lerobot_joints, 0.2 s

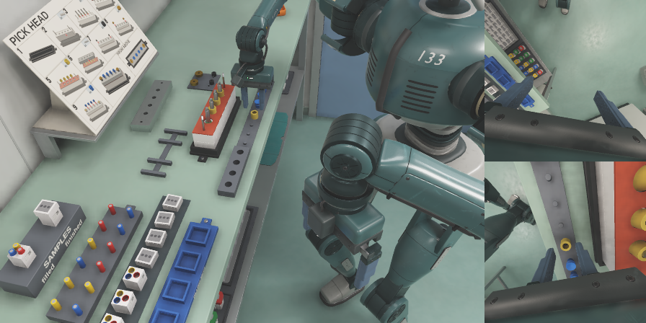R joints 90 106 -110 138 -105 77 -11, 236 -387 47, 0 0 -100, 70 -71 0, 37. L joints 99 46 -77 96 -81 109 -128, 466 229 264, 0 0 -100, 0 100 0, 110. Torso joints 429. Base. Camera 745 491 822, -33 -63 -70, -86 51 -6
{"right_j1.pos": 90.1, "right_j2.pos": 106.0, "right_j3.pos": -109.8, "right_j4.pos": 137.8, "right_j5.pos": -104.7, "right_j6.pos": 76.8, "right_j7.pos": -11.2, "right_grip.pos": 34, "left_j1.pos": 98.8, "left_j2.pos": 46.3, "left_j3.pos": -76.8, "left_j4.pos": 96.0, "left_j5.pos": -81.5, "left_j6.pos": 108.7, "left_j7.pos": -128.1, "left_grip.pos": 100, "t1.pos": 429.4, "forward.pos": 0.0, "left.pos": 0.0, "turn_left.pos": 0.0}

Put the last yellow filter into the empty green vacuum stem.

{"right_j1.pos": 89.7, "right_j2.pos": 105.7, "right_j3.pos": -110.3, "right_j4.pos": 137.4, "right_j5.pos": -105.3, "right_j6.pos": 76.1, "right_j7.pos": -11.1, "right_grip.pos": 34, "left_j1.pos": 98.8, "left_j2.pos": 46.3, "left_j3.pos": -76.8, "left_j4.pos": 96.0, "left_j5.pos": -81.5, "left_j6.pos": 108.7, "left_j7.pos": -128.1, "left_grip.pos": 100, "t1.pos": 429.5, "forward.pos": -0.1, "left.pos": -0.1, "turn_left.pos": 0.0}
